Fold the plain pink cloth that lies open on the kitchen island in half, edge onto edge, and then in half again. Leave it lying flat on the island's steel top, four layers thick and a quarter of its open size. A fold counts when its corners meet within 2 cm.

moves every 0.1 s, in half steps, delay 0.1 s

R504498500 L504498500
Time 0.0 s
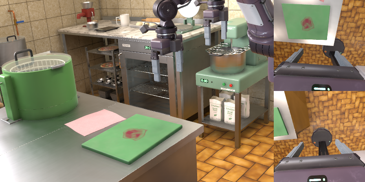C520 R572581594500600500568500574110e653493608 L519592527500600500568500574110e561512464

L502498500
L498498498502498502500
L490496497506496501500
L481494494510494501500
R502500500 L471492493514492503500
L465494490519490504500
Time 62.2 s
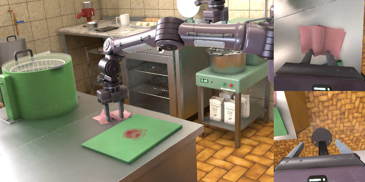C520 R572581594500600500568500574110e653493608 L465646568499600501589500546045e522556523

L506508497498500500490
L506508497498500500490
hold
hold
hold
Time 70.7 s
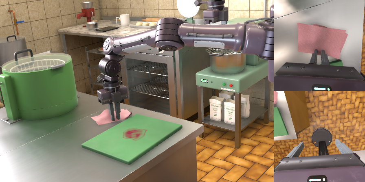C520 R572581594500600500568500574110e653493608 L465645568500600500588500547012e522556523

L508476499500500500530
L508482499
hold
hold
hold
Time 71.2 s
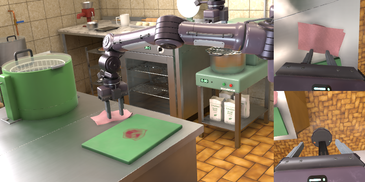C520 R572581594500600500568500574110e653493608 L466642568500600500588500547042e522554522

L504498500
hold
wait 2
L504498500500500500505
hold
hold
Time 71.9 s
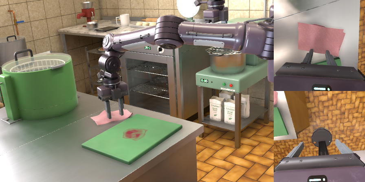C520 R572581594500600500568500574110e653493608 L466642568500600500588500547042e522554522

hold
hold
L504506498500506500500
L504512496500512500500
L504516496
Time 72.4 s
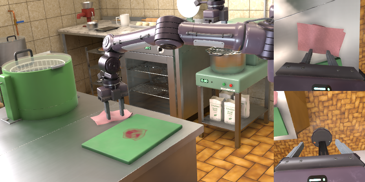C520 R572581594500600500568500574110e653493608 L466644568500600500590500543047e522555522

L504514498
L504510500
L504508500
L504508500500502500500
L504508500500502500491
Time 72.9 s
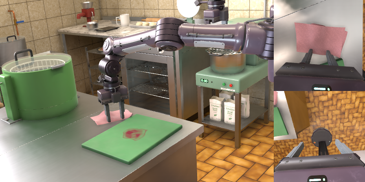C520 R573581594500600500568500574110e653493608 L466646567500600500591500542047e522556522

hold
hold
hold
L504508498498500500492
hold
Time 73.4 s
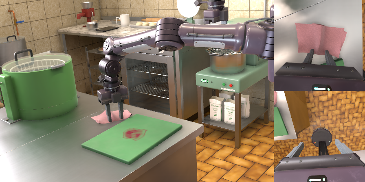C520 R572581594500600500568500574110e653493608 L466646568500600500591500541032e522556522

hold
hold
hold
L504510498500500500494
hold
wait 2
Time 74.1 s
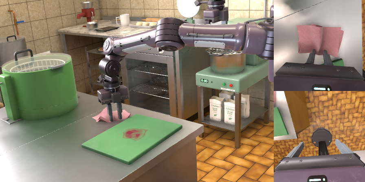C520 R573581594500600500568500574110e653493608 L466646568500600501591500541027e522556522

L504510498498500500493
hold
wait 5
L504510496498500500507
hold
hold
